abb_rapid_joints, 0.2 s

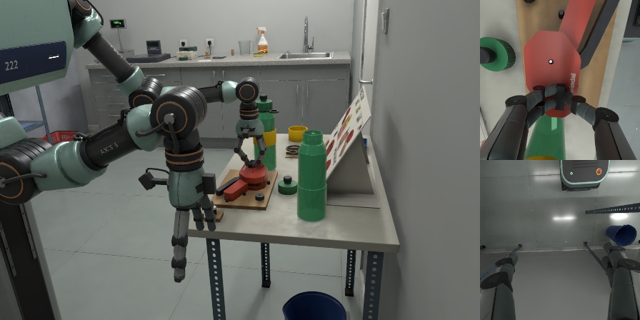R joints 27 0 88 0 -115 -90, 544 -237 163, 0 0 -100, 0 100 0, 126, tips 0 -75 146, 12 74 147, -12 74 147. L joints 23 20 73 19 -97 -8, 530 393 73, 0 0 -100, -100 5 0, 8, tips 0 13 145, 12 -12 147, -12 -12 146. Torso joints 835. Base. Camera 755 -786 536, -20 91 -36, 98 20 -5
T_ROB_R: MoveAbsJ [27.1,0.0,87.9,-0.1,-115.0,-90.0], vmax, fine, tool0;
T_ROB_R: g_MoveTo 126.1;
T_ROB_R: Set_thumb [0.0,-74.9,145.6];
T_ROB_R: Set_index [11.5,73.6,146.7];
T_ROB_R: Set_middle [-11.5,73.6,146.7];
T_ROB_L: MoveAbsJ [22.6,20.5,73.5,18.7,-96.8,-8.4], vmax, fine, tool0;
T_ROB_L: g_MoveTo 7.8;
T_ROB_L: Set_thumb [0.0,13.1,144.8];
T_ROB_L: Set_index [11.5,-11.7,146.9];
T_ROB_L: Set_middle [-11.5,-11.9,146.3];
Set_torso [835.3];
Set_base [0.0,0.0,0.0];

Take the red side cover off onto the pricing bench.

T_ROB_L: MoveAbsJ [22.7,20.6,74.2,18.9,-97.7,-8.2], vmax, fine, tool0;
T_ROB_L: g_MoveTo 0.0;
T_ROB_L: Set_thumb [0.0,-11.1,131.6];
T_ROB_L: Set_index [11.5,8.6,137.2];
T_ROB_L: Set_middle [-11.5,6.4,137.6];
